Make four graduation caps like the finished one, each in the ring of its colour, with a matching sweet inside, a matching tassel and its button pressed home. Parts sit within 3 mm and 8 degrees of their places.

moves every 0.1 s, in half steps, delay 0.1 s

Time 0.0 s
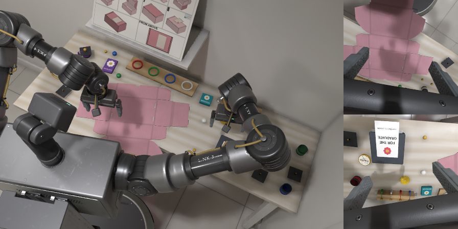C561 R559779391500600500401500517110e566692332 L442761397500600500401500517110e383675416

hold
B500500494
B500500479
R500500498 B500500460
R503500494 B500500446
B500500441
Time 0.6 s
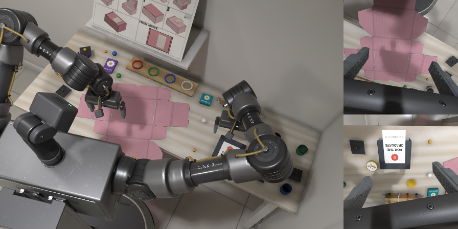C561 R563779381500600500403500524110e567692324 L447762395500600500403500524110e388675418

L503500496 B500500448
B500500461
L495500503 B500500481
R495498505
R497500506
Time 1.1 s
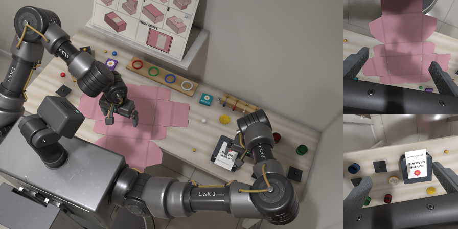C561 R570779359500600500407500538110e565692300 L457762390500600500407500537110e404675421

hold
hold
hold
hold
hold
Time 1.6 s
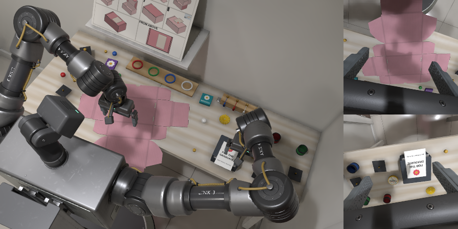C561 R570779360500600500407500537110e565692301 L457762390500600500407500537110e404675421

hold
R500508500e500508500 L500508500e500508500
R500522500e500522500 L500522500e500522500
R500538500e500538500 L500538500e500538500
R500550500e502548500 L500550500e502548502
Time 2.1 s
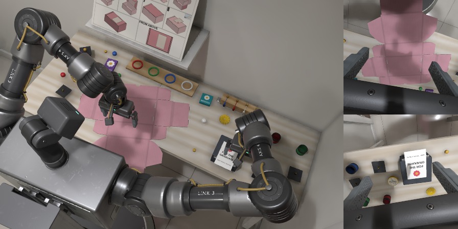C561 R570783360500600500407500537110e565696301 L457766390500600500407500537110e404680421

R500556500e504552501 L500556500e504552503
R500552500e502550500 L498552500e504550503
R500548500e500546500 L498548500e500546502
R498542500e500542500 L500542500e500544500
R498540500e500542500 L500540500e500542500
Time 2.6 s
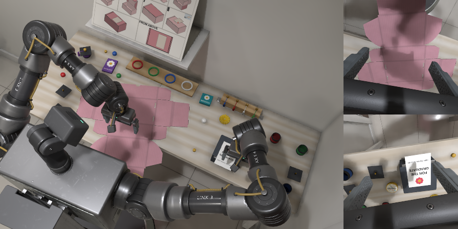C561 R570796360500600500407500537110e566709301 L457779390500600500407500537110e405692421

R500540500e500542500 L500540500e498542500
R500538500e498540500 L500538500e496540497
R500526500e496532499 L500526500e493532495
hold
hold
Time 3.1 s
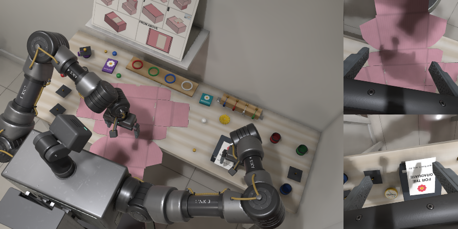C561 R570804360500600500407500537110e565717301 L457787390500600500407500537110e404701421

L498500500
hold
hold
R500502500500496500500 L498500502500496500500
R500500500500492500500e495490503 L495500503500492500500
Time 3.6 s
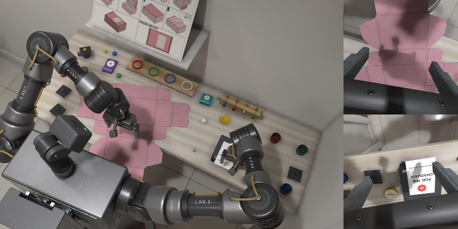C561 R570804360500600500407500537110e565717301 L457787390500600500407500537110e404700421

R504498503500486500500e493486507 L493500507498486500500
R507498505500478500500 L490502510498478500500
R509500506500472500500 L485502515498472502500
R511500506498468500497 L484500517498468502497
R511500506498466500500 L484500517498466500500
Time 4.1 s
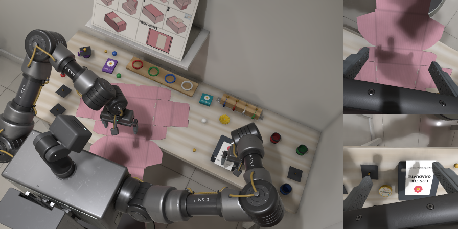C561 R572804361500600500402500520110e564715302 L454787393499600499402500520110e402701423

R511500508498466500496 L482500519496466499496
R511500506498468500506 L482502519496468499500
R513502507496466499500 L482502519496466501500
R515502505496466499500 L484502517496466501500
R515500507496468499500 L484502519496466499500
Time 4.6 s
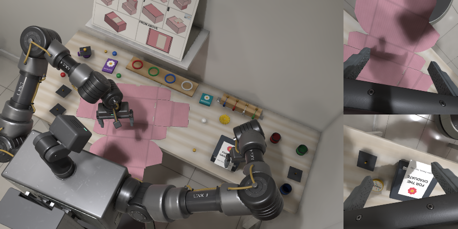C561 R575804362500600497401500490106e564713306 L450787397500600495401500489106e396704429

R515498507496468499500 L482504519496468499503
R513498509496466499497 L480502521494468499497
R513498509496466499507 L482502521494468497500
R515500507496466497500 L482502521494466497493
R515500507494468497500 L482504521494466497500
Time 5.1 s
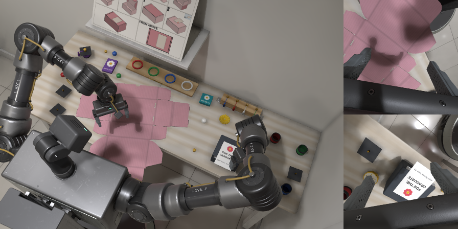C561 R579804364502600494408499461103e562710312 L446788402504600491408500461102e388707435

R515500507494468497500 L481504523494468497500
R517500509495468495500 L483504523494468497500
R517502509495466495497 L481504525494466497500
R517500509495468495500 L481504525494466497503
R519500510495468495506 L481504525495468495497e455510514
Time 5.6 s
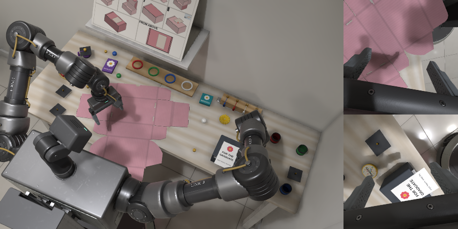C561 R583804367508599490425500433100e560708320 L441789409510599488426500433102e376713442

R518500512495468495500 L479504526495468495500
R519500510495466495500 L476504528495468493493
R519498510497466493500 L478506530495468493500
R520498512497468493500 L480506531497466493500
R520500512497468493500 L478506528497466493500
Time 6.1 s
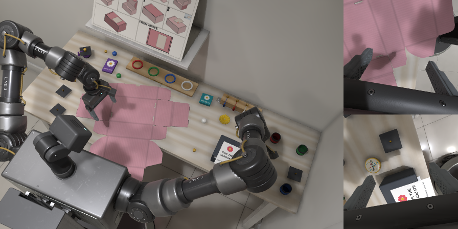C561 R588804369515598490446500416099e559706324 L436790416519597488445500416098e366716445

R520500512496468491497e500504508 L478504528495468493500
R520498512498468491507 L478504530495468493503
R520498514498468491500 L477506532498468491497
R520498514498468491500 L477506534498468491500
R519500516498468489500 L475508534498468491493
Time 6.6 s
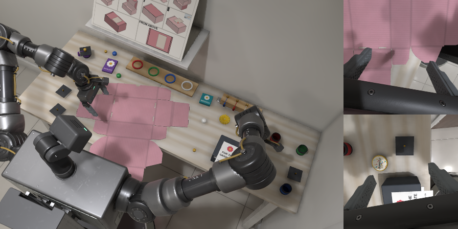C561 R593804372524597493472500404096e559707326 L431791424528596492472500404098e353721447

R522502514498468489500e509508496 L475508534500468492500
R524504515500468490497e516518489 L475506534500468490500
R526504515500468488500e515516487 L477506536500468490500
R526504515500468488496 L476508538500468490500
R523504517501468486500 L474510540500468490503
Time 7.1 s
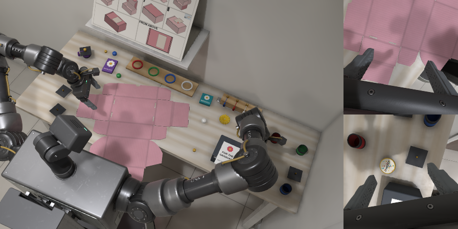C561 R600805377536593501503500400092e561709324 L424793434538592501503500400094e337727447

R525506519503470486500 L472514541502468488497
R525508519503470484500 L474514542503468486500
R523508521503470484500 L474512542505470487493
R523510521505470485503 L471514543505470487500
R523508521507470485497 L469514547505468487500e454522485
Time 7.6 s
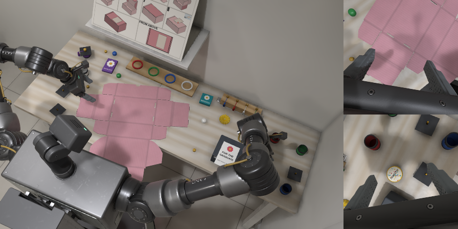C561 R605807381545589512527500404092e562711323 L418796443546588514528500404090e327733446

R523508519507472485500 L471516547505468487500
R523508521507472483500 L473516546507470487500
R524510521509472483500 L471522547509470487503
R524510523509472483500 L468522549509470487497
R524508523511472484500 L468520549511472486500
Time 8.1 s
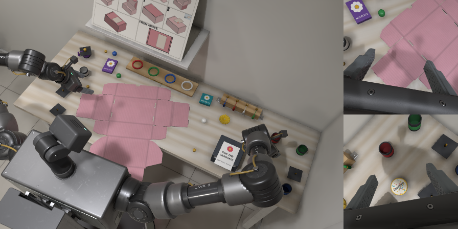C561 R612809387551580532553500415089e567718315 L409802457550580533555500417088e315743442

R524506523511472484500 L468520551511470486500
R524508523513472484503 L465522552513470486500
R524510523515472487496 L465524552512472488500
R524512525515472487500 L465526552514472489500
R524512525515474487500 L465524554514472489497
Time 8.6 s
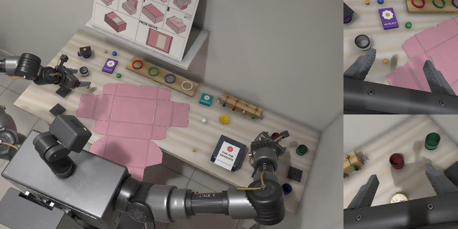C561 R618812393550568553572500431085e572730305 L401808470548570553575500433087e307752439

R522510523515476487500 L463524556517472487507
R519508518514478489500 L461524556517472487500
R512506512512484492500 L462522550516474489500e475532481
R509504508507490495503 L465516544514478492505
L474512532511486496500
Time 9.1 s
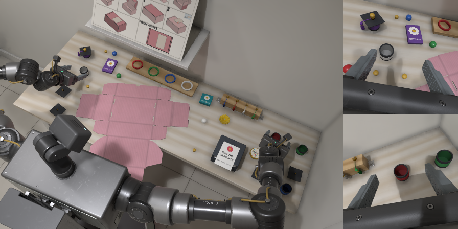C561 R622814398546558567583500444085e574740300 L392813484539557572588500452084e301761434

L484508519507490497500
R500498500502500500494 L492504509
hold
hold
hold
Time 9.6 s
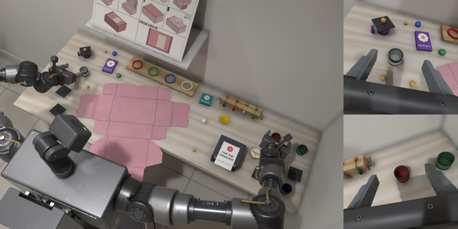C561 R623814398546557568583500444082e574741299 L389814486536555575590500456082e299763433

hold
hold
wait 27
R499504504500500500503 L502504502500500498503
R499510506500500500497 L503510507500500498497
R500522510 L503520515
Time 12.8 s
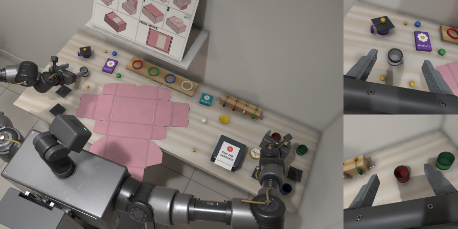C561 R623814398546557568583500444082e575741300 L390815487537554575590500456082e299764433

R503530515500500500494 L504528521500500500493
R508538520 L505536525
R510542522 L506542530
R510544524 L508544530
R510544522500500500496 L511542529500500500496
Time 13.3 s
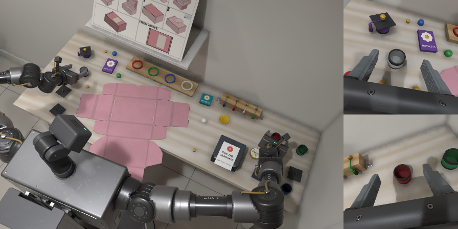C561 R624823403546557568583500444078e576744310 L391824493537555575590500456078e301770434

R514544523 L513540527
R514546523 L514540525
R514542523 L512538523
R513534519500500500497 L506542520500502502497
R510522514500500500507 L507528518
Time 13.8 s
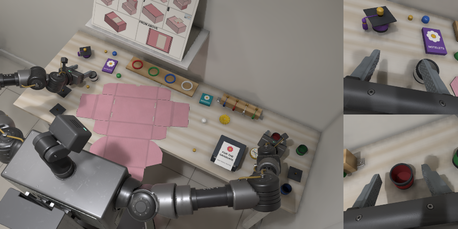C561 R628834409546557568583500444070e577749323 L395833499538554575590499456071e305776437

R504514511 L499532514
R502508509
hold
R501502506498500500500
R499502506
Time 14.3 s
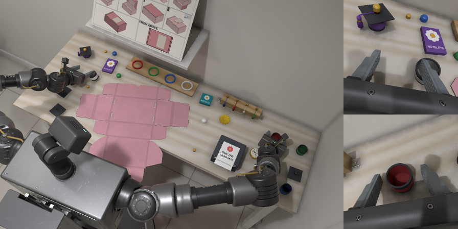C561 R629837410546557568583501444071e577751325 L396833500541553574589496454072e305776436

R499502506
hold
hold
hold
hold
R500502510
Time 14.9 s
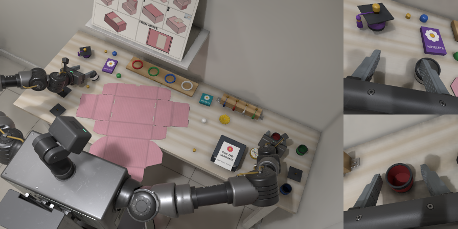C561 R629837410546557568583500444071e577751325 L396833500541553574589496454072e305777437

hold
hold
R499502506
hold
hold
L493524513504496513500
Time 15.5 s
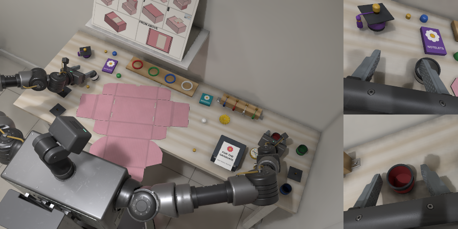C561 R629837410546557568583500444071e577751326 L396833500541553574589496454072e305777437

L493518513505496517500
L493510513e516494513
L493500513e512488512
L492486511e507484507
L493476503503496507500e503482507
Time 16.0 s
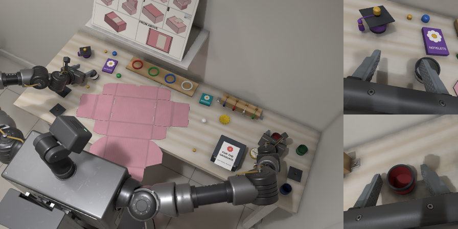C561 R629837411546558568583500444071e577751325 L396833501537554575589501455071e306775438

L493468493
R500502498 L493474484500496502500
L494480489500496502500
L495492493
L498496498
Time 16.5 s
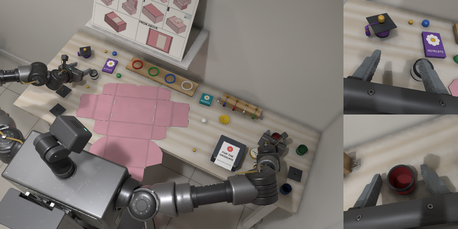C561 R629837411546558568583500444071e577751325 L394827499533555577590504458071e306771438

hold
hold
hold
L504502499497500495500
L511504496495502493500
L520504494497502493500
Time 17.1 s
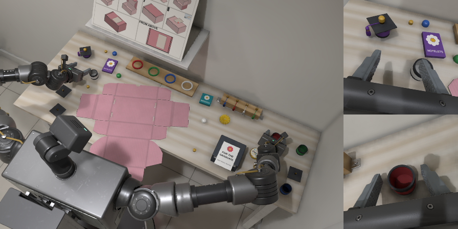C561 R629837411546558568583500444071e577751325 L394826499534555576591503458071e306771438

L528504491500504498500
L535506488500506500500
L537508487500506500500
L535508486500506498500
L531506488
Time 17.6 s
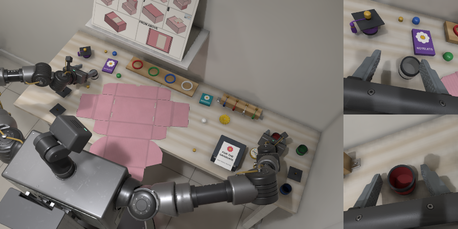C561 R629837411546558568583500444071e577751325 L402828496538555574589500454071e311773441

L522504490500504500500
L513502494
L507502497
hold
hold
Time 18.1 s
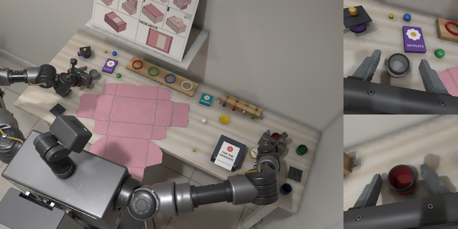C561 R629837411546558568583500444071e577751325 L406829494540555573588500452071e313774443

hold
L500500500500500500503
L500504502
L500508502502500500494
L502510502
L502510502500500500500
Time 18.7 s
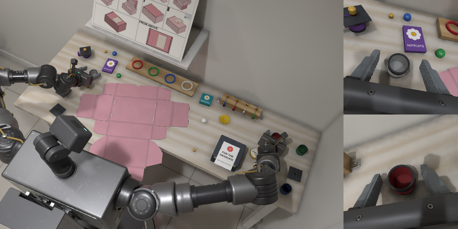C561 R629837411546558568583500444071e577751325 L407830495540555574588500452073e313775443

L501510504
L501512504
L501512504
L502512502
L500512502500500500497
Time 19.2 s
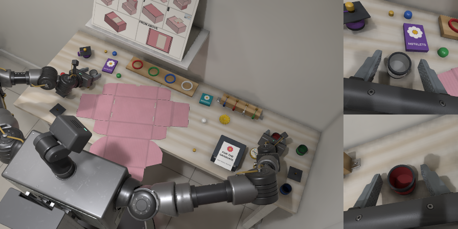C561 R629837411546558568583500444071e577751325 L407833496540555573588500452067e314777443

L502512502500500500507
L501510504
L501512504
L501510504
L502508502
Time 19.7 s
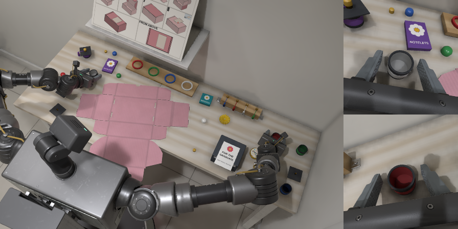C561 R629837411546558568583500444071e577751325 L407835496540555573588500452064e314778443

L502504500500500500503
hold
L500500500500500500495
hold
hold
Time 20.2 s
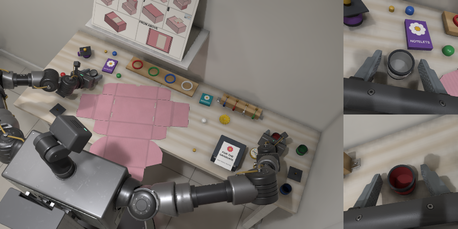C561 R629837411546558568583500444071e577751325 L408837497540555573588500452067e315779443

hold
hold
hold
R500500500500500500494 L500500500500500498494
hold
L500500500500500500494
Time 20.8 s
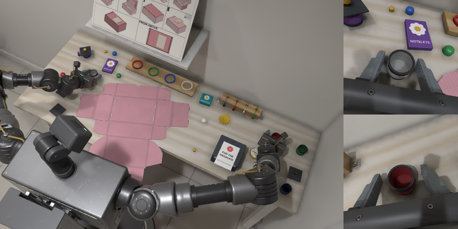C561 R629837411546558568583500444071e577751325 L408837497540555573588500452056e315779443

R500500500500500500494
R500500500500500500494 L500500500500500500494
R500500500500500500494
R498498500500500500494 L498500500500500500494
R498498500500500500494
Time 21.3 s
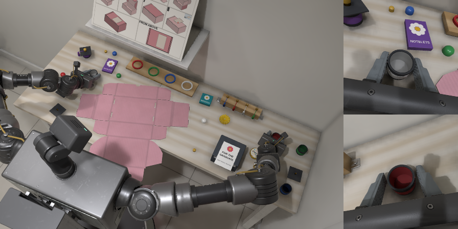C561 R629837411546558568583500444055e577751325 L408837497540555573588500452044e315779443

R500500498500500500494 L500500500500500500494
R500500500500500500494
R500500500500500500494
R500500500500500500494
hold
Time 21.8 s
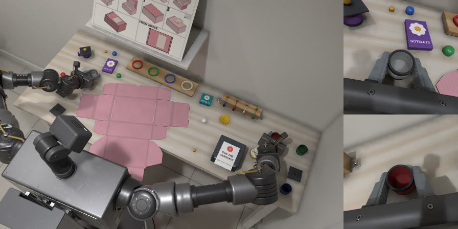C561 R629837411546558568583500444042e577751325 L408837497540555573588500452041e315779443

hold
R500498500500500500494
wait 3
R500500500
hold
R499500496
R499498496
R501498496
hold
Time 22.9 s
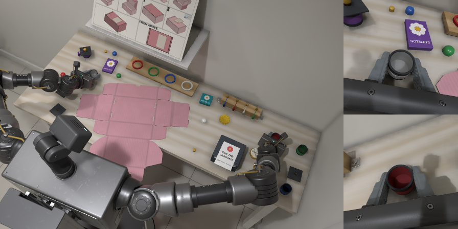C561 R629837410546558568583500444041e577751324 L408837497540555573588500452041e315779443

hold
hold
L500492500
L500480498
L505460497e505470507
L514446492
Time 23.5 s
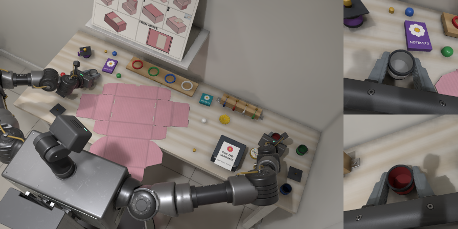C561 R629837410546558568583500444041e577751324 L408835497540554573588500452041e314778443

L539448489500504500500
L564462484500506502500
L582476485500508502500
L590484487500510500500
L590490487500512500500e574494528
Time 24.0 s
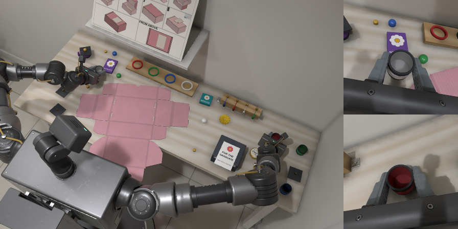C561 R629837410546558568583500444041e577751324 L419824494543555572586500449041e324772449

L590490487500512500500e577492525
L590490487500512500500e575492523
L590492487500512500500e574498518
L590494487500512500500e575500514
L588496486500512500500e573502512
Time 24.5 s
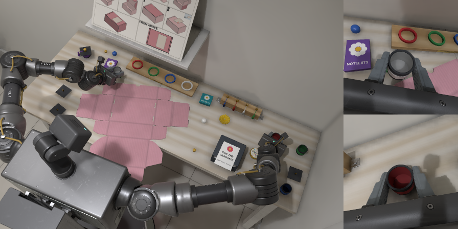C561 R629837410546558568583500444041e577751325 L445822490551555566579500439041e348770456

L589496484500512500500e571502510
L589496482500512498500e570500505
L591496483500512498500
L593496483500512500500
L595498484500510500500
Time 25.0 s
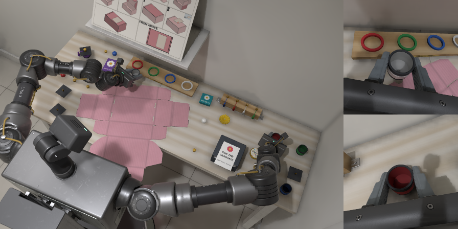C561 R629837410546558568583500444041e577751324 L466821486557554561573500432041e363770457

L593502481500510500500
L589504481500510500500
L589502481500512500500
L587502480500510498500
L590506479500510498500
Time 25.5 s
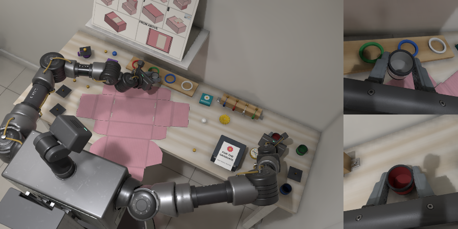C561 R629837410546558568583500444041e577751324 L492822481563555555566500424041e387772454

L587510480500510500500
L587512482502510500500
L577512482502508500500
L564510484500508498500
L545506488
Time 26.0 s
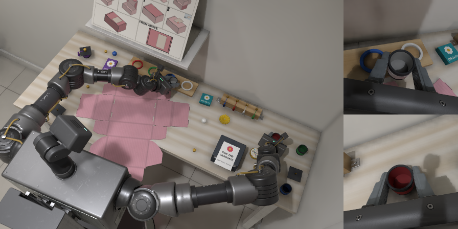C561 R629837410546558568583500444041e577751324 L514824476567555550559501419041e405774447

L528502493500504500500
L513500496
hold
hold
hold
